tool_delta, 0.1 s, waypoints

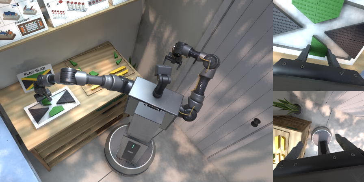R 517 1300 1094, 0 100 0, 93 0 -36, 110. L -450 1529 788, 0 100 0, -77 0 -64, 54. Base. Camera 1574, 15 84 53, 98 -17 0

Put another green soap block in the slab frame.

R500499499 L498497500500500500514 B500500500
